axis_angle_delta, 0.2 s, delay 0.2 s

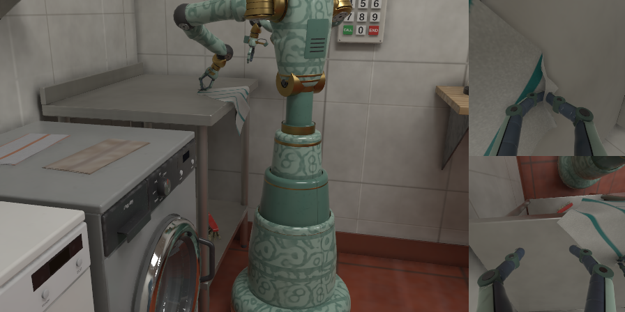R 453 -84 1011, 11 12 -99, -71 71 1, 50, tips 0 -31 96, 0 30 97. L 406 173 917, 40 37 -84, 71 45 54, 0, tips 0 2 93, 0 -3 96. Camera -1227 1028 1226, 81 -50 -31, -52 -85 1

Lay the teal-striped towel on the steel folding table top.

right position: 0.0 0.0 0.0; gripper: 5.0; thumb: 0.0 0.0 0.0; index: 0.0 0.0 0.0
left position: 1.8 2.4 0.0; rotation: -0.61 -0.11 0.79 2.5; thumb: 0.0 -1.7 -1.3; index: 0.0 2.9 -2.7
